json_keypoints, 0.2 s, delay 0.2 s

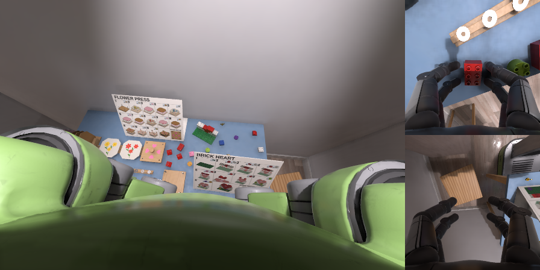R 101 -589 1032, -1 0 -100, 6 100 0, 57, tips 18 -36 147, 18 37 146, -18 36 146, -18 -37 146. L 128 501 798, 0 0 -100, -46 -89 0, 46, tips 19 31 147, 18 -31 147, -18 -31 147, -18 31 147. Base. Camera 90 6 1666, 42 4 -91, 11 -99 0
{"right": {"points": [102.0, -588.6, 1151.7, 98.7, -627.0, 1031.7, 103.7, -550.2, 1031.7], "thumb": [17.9, -36.3, 146.5], "index": [18.4, 36.7, 146.3], "middle": [-18.4, 36.5, 146.3], "ring": [-18.4, -36.9, 146.0]}, "left": {"points": [128.9, 501.0, 917.5, 112.9, 471.9, 797.5, 143.6, 530.5, 797.5], "thumb": [18.6, 31.2, 146.9], "index": [18.4, -30.9, 146.5], "middle": [-18.4, -30.9, 146.5], "ring": [-18.4, 31.3, 146.8]}, "base": [0.0, 0.0, 0.000]}

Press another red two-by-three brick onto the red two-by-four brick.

{"right": {"points": [102.2, -588.7, 1151.7, 98.8, -627.1, 1031.7, 103.8, -549.8, 1031.8], "thumb": [18.0, -35.7, 146.5], "index": [18.4, 37.0, 146.4], "middle": [-18.4, 36.8, 146.4], "ring": [-18.4, -38.0, 146.0]}, "left": {"points": [128.1, 500.4, 915.3, 119.4, 482.9, 795.2, 137.7, 518.6, 795.4], "thumb": [18.6, 16.7, 146.9], "index": [18.4, -17.1, 146.5], "middle": [-18.4, -17.1, 146.5], "ring": [-18.4, 17.6, 146.8]}, "base": [0.1, 0.0, 0.000]}
